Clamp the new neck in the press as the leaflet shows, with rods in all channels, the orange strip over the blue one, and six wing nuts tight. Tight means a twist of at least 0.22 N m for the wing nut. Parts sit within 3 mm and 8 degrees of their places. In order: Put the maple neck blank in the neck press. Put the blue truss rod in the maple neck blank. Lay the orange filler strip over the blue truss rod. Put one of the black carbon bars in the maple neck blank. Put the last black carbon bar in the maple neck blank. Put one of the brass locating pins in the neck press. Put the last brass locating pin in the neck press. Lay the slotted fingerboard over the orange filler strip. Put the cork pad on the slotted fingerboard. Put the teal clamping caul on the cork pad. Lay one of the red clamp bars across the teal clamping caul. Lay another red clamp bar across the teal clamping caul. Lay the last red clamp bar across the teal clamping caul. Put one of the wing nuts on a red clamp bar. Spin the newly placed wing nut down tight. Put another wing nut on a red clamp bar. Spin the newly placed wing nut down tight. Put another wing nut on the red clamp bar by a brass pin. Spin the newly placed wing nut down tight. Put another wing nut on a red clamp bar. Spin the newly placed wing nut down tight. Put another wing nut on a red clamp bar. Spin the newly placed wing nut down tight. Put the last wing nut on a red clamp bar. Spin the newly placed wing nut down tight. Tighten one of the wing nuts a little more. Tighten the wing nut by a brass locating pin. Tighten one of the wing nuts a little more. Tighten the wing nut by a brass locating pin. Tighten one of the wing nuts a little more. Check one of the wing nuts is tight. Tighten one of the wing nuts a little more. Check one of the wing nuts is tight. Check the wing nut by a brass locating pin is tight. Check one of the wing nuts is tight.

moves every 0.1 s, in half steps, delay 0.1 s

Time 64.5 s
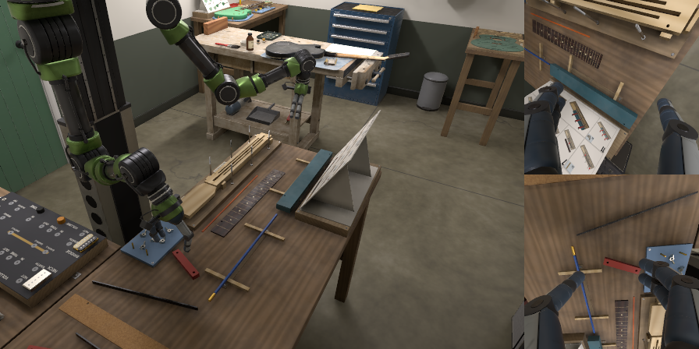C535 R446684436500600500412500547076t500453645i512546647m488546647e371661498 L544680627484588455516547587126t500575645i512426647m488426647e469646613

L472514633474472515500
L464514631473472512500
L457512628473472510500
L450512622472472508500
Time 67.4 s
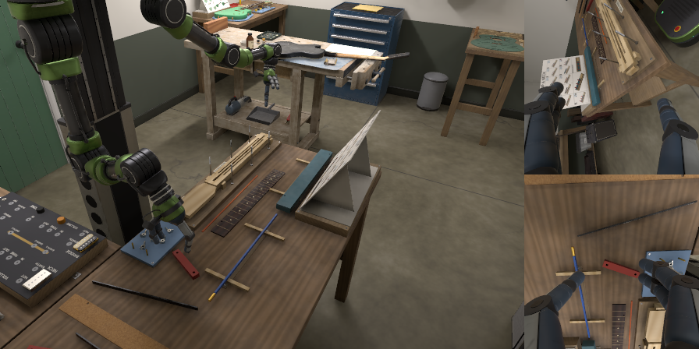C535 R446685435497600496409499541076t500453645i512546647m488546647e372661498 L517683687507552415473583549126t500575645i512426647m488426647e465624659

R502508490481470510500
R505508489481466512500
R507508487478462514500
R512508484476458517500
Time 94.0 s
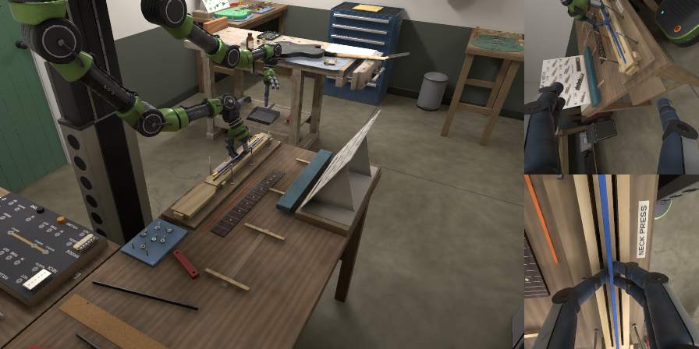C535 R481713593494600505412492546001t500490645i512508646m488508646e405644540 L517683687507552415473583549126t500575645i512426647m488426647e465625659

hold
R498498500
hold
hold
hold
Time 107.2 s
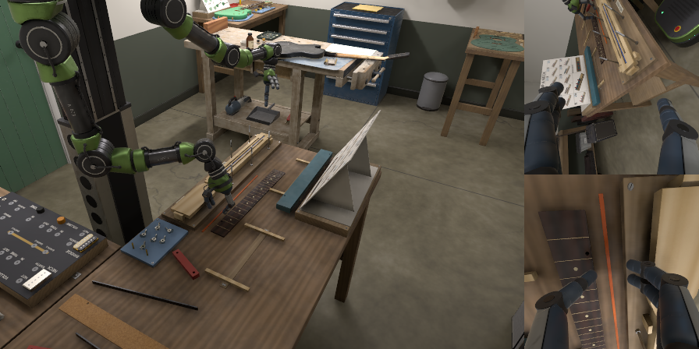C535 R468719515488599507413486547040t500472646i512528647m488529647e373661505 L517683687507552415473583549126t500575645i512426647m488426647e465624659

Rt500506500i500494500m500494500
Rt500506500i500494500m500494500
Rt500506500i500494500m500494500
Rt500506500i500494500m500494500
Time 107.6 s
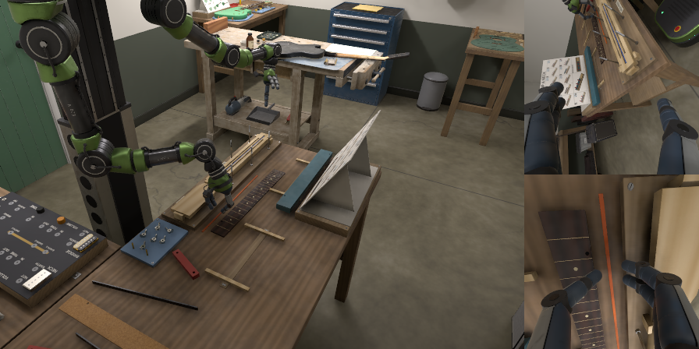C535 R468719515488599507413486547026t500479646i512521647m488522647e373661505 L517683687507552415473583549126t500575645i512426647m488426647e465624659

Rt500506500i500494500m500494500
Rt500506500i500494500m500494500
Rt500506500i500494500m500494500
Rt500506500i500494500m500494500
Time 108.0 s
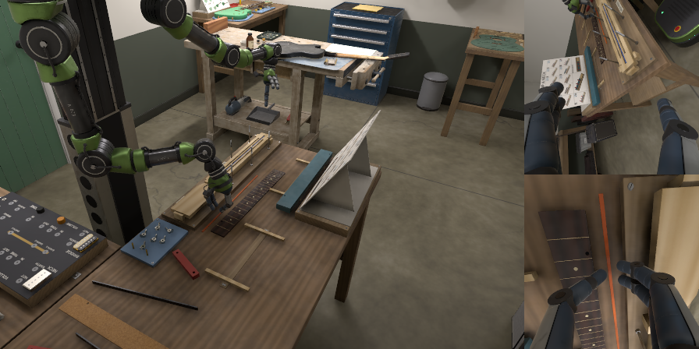C535 R468719515488599507413486547012t500486646i512515647m488515647e373661505 L517683687507552415473583549126t500575645i512426647m488426647e465624659

Rt500506500i500494500m500494500
Rt500506500i500494500m500494500
Ri500494499m500494499
Rt500504498i500496498m500496498
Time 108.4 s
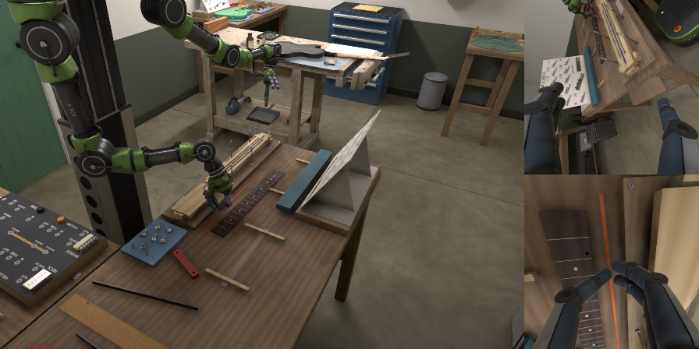C535 R468719515488599507413486547000t500492646i512508647m488509647e373661505 L517683687507552415473583549126t500575645i512426647m488426647e465624659

Rt500507497i500494498m500494498
Rt500509495i500493497m500493497
Rt500510495i500492497m500492497
Rm500493497
hold
Rt500508496
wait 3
R500508498
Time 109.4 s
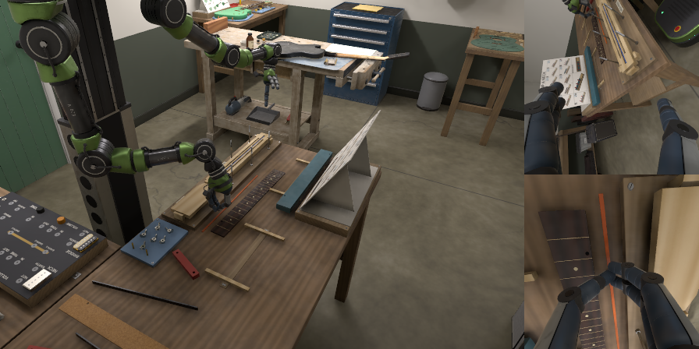C535 R468719515488599507413486547000t500497644i512504646m488504646e373661505 L517683687507552415473583549126t500575645i512426647m488426647e465624659

R502514498
R502520498
R500520498
R498516500
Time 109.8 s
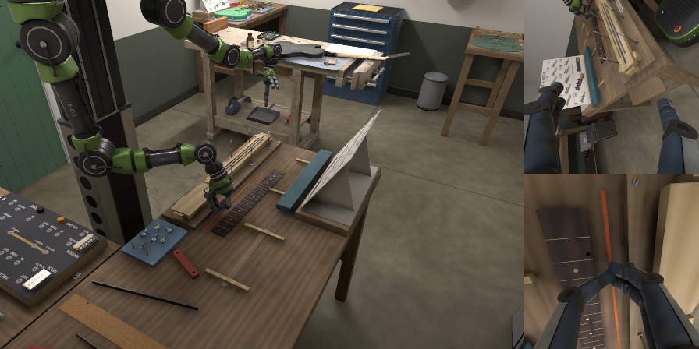C535 R468722515488599507413486547000t500497644i512504646m488504646e374661505 L517683687507552415473583549126t500575645i512426647m488426647e465624659

R498514500
R498508500
hold
hold
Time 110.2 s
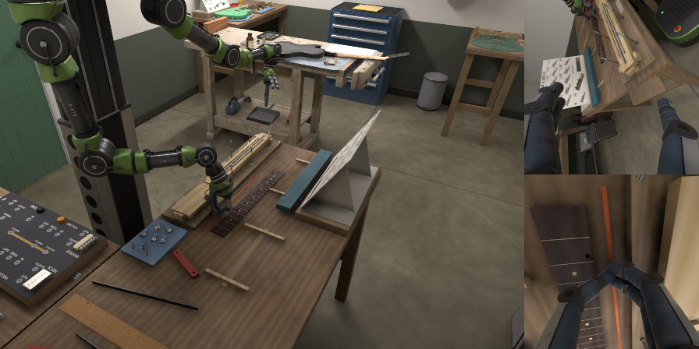C535 R468724515488599507413486547000t500497644i512504646m488504646e374661505 L517683687507552415473583549126t500575645i512426647m488426647e465624659

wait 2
R497500497
R497502497
R496504499
hold
R498504500
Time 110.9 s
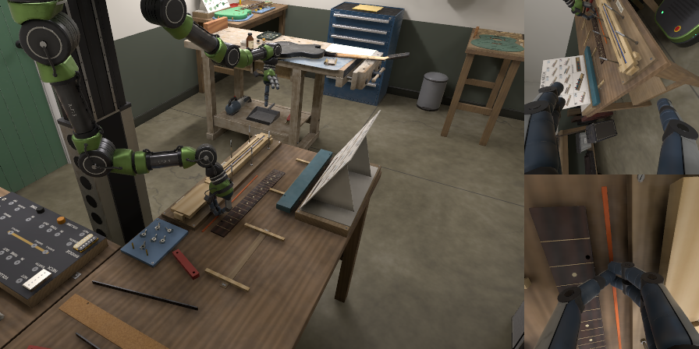C535 R468725515488599507413486547000t500497644i512504646m488504646e374661505 L517683687507552415473583549126t500575645i512426647m488426647e465624659

hold
R498502500
R498498500
hold
hold
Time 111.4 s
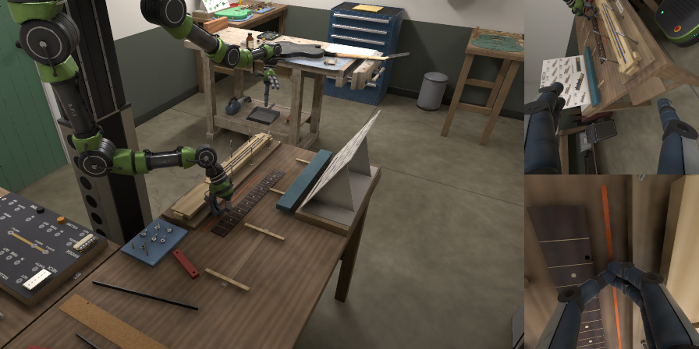C535 R468725515488599507413486547000t500497644i512503646m488504646e374661505 L517683687507552415473583549126t500575645i512426647m488426647e465624659

hold
hold
R496500499
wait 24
R498500500
hold
hold
R498502500
hold
R497502497
R495500493
R492500488
R490500481
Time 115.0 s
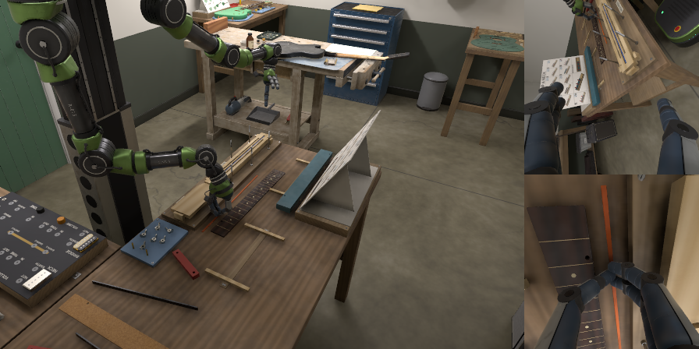C535 R468725515488599507413486547000t500497644i512503646m488504646e374661505 L517683687507552415473583549126t500575645i512426647m488426647e465624659

R487502476500498500500
R486502472
R485500468500498500500
R483500465500498500500
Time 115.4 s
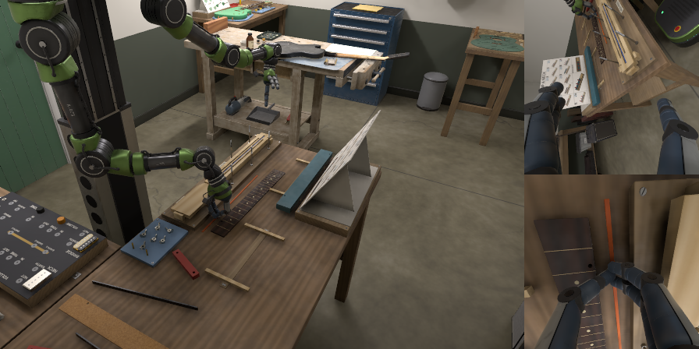C535 R467725511488599506413486546000t500497644i512503646m488504646e373661504 L517683687507552415473583549126t500575645i512426647m488426647e465624659

R483502465500498500500
R483502465500498500500
R483500465
R483500465500498500500
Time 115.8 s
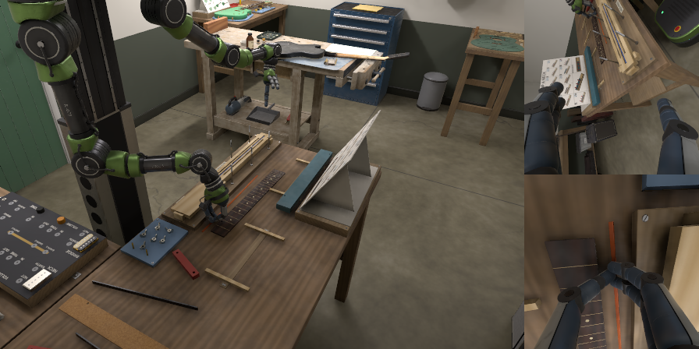C535 R465725506488599506412486545000t500497644i512503646m488503646e370661504 L517683687507552415473583549126t500575645i512426647m488426647e465624659

R483500465
R485500468500498500500
R484500470500498500500
R486502470
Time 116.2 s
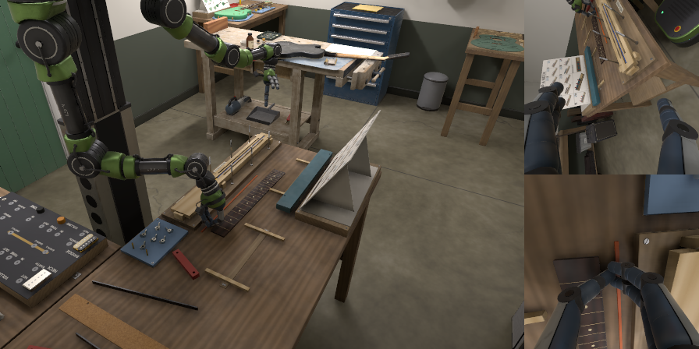C535 R462726500487599507412486545000t500497644i512503646m488504646e367661503 L517683687507552415473583549126t500575645i512426647m488426647e465624659

R487502475500498500500
R490502481
R492502488
hold
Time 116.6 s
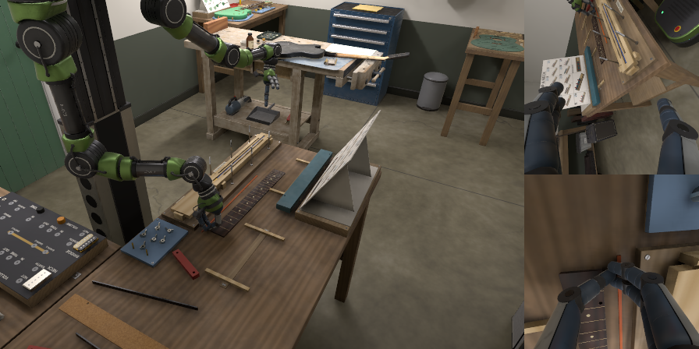C535 R461726496487599507411486544000t500497644i512503646m488504646e366661503 L517683687507552415473583549126t500575645i512426647m488426647e465624659

Rt500508496
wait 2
R498496498
R498492498
R500484498
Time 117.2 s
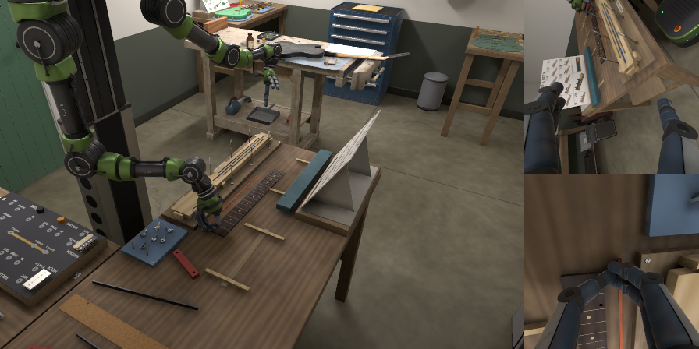C535 R460726495487599506411486543000t500497644i512503646m488504646e365661503 L517683687507552415473583549126t500575645i512426647m488426647e465624659

R502478498500500498500
R504478501499500496500
R504480501495502493500
R505486503494502490500
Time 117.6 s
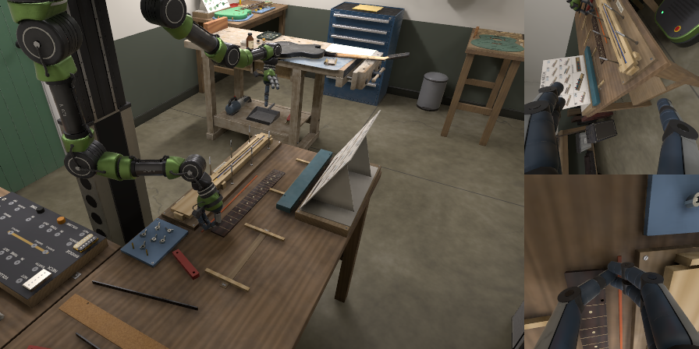C535 R461723495488599506411487544000t500497644i512503646m488504646e365661503 L517683687507552415473583549126t500575645i512426647m488426647e465624659

R505490503492504488500
R507494504493504486500
R507496504493504486500
R505498503494504488500
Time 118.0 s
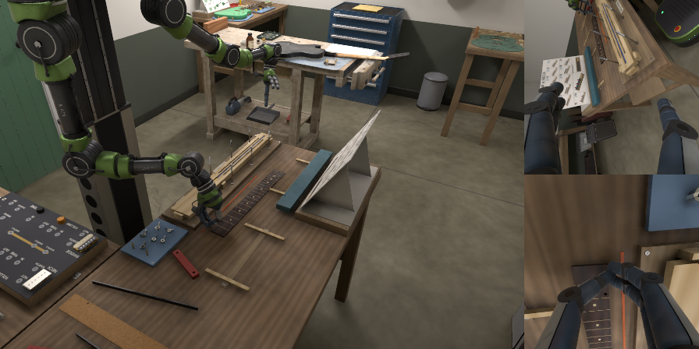C535 R462721496494600503411494546000t500497644i512503646m488504646e363661503 L517683687507552415473583549126t500575645i512426647m488426647e465624659

R503498503496502491500
hold
hold
hold
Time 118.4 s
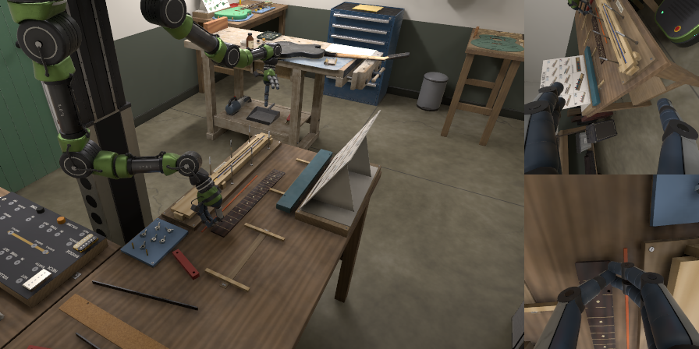C535 R464721496500600500412500547000t500497644i512503646m488504646e362661503 L517683687507552415473583549126t500575645i512426647m488426647e465624659

hold
Rt500496499i500504500m500504500
Rt500493502
Rt500489504
Rt500489504i500504500m500504500
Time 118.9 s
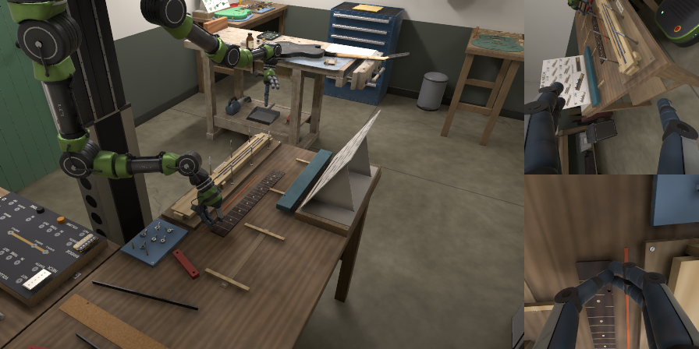C535 R464721496500600500412500547000t500493644i512506646m488506645e362661503 L517683687507552415473583549126t500575645i512426647m488426647e465624659

Rt500488504i500504500m500504500
Rt500488503
Rt500488503i500504500m500504500
Rt500488502i500504499m500504500
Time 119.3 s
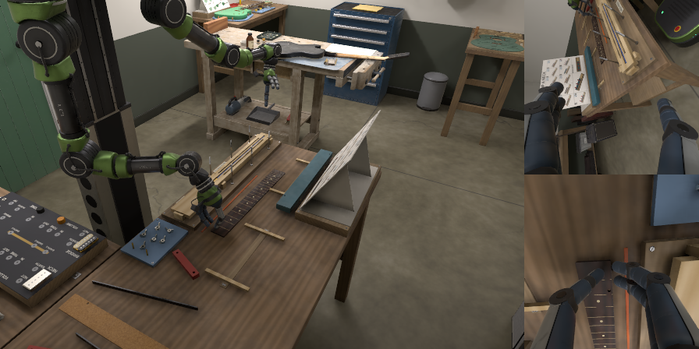C535 R464721496500600500412500547014t500479649i512510646m488510645e361661503 L517683687507552415473583549126t500575645i512426647m488426647e465624659

Rt500488502i500504500m500504500
Rt500488501i500505500m500505500
Rt500488501i500506501m500505501
Rt500488500i500506501m500506501
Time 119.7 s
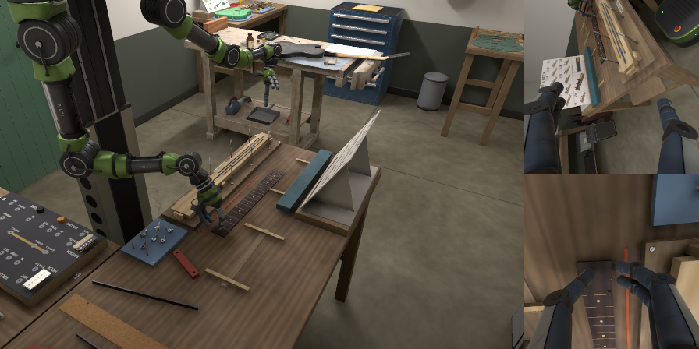C535 R464721496500600500412500547033t500465652i512515645m488515645e362661503 L517683687507552415473583549126t500575645i512426647m488426647e465624659

Rt500488500i500506501m500506501
Rt500487499i500506500m500505500
Rt500488498i500506500m500505500
Rt500488498i500504500m500504500
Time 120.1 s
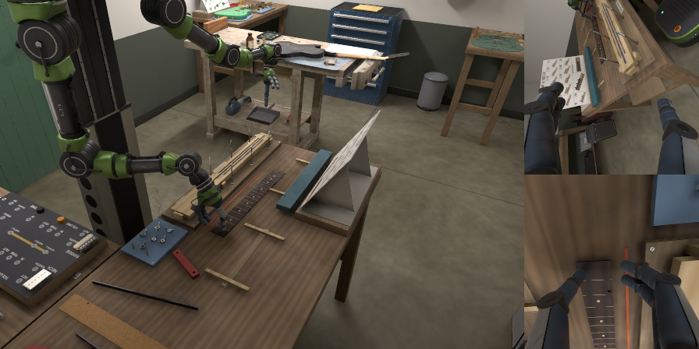C535 R464721496500600500412500547054t500450651i512521646m488521646e362661503 L517683687507552415473583549126t500575645i512426647m488426647e465624659

Rt500488497
Rt500488497
Rt500488496
Rt500488496
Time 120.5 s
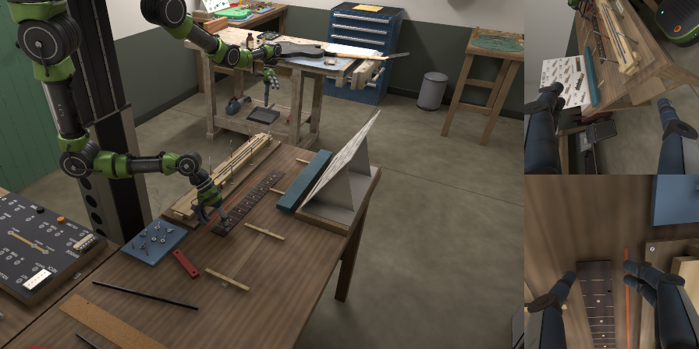C535 R464721496500600500412500547071t500436648i512524646m488524646e362661503 L517683687507552415473583549126t500575645i512426647m488426647e465624659

Rt500488495
Rt500488495
Rt500488495
Rt500489494
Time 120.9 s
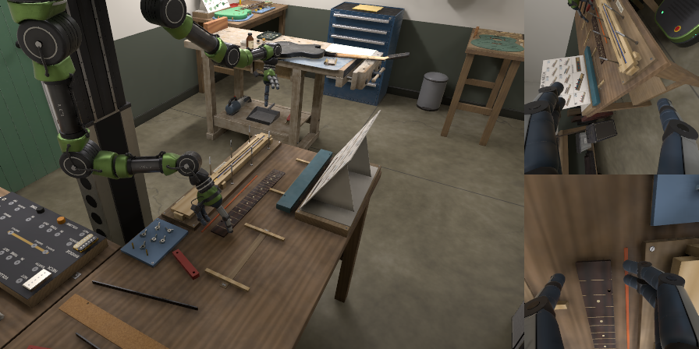C535 R464721496500600500412500547085t500422643i512524646m488524646e362661503 L517683687507552415473583549126t500575645i512426647m488426647e465624659

Rt500489494
Rt500491494
Rt500494496
Rt500496498
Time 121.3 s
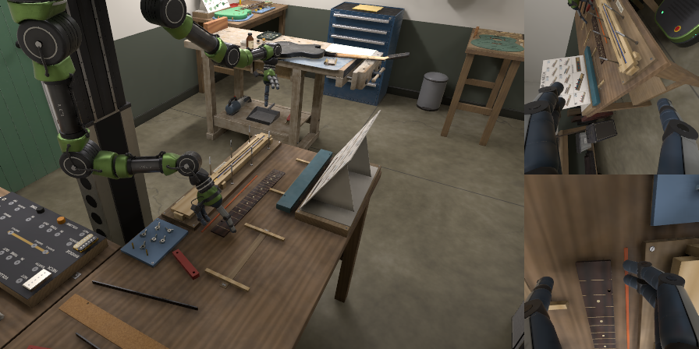C535 R464721496500600500412500547097t500410636i512524646m488524646e362661503 L517683687507552415473583549126t500575645i512426647m488426647e465624659

hold
R496504499
R496508499t500497498
R494512499t500496497
R494514499
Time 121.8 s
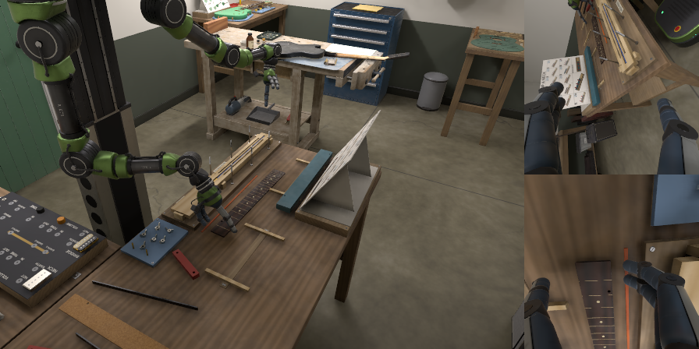C535 R464722496500600500412500547100t500407635i512524646m488524646e361661503 L517683687507552415473583549126t500575645i512426647m488426647e465624659

R496514499t500497498
R496510499
hold
R496502499t500498499
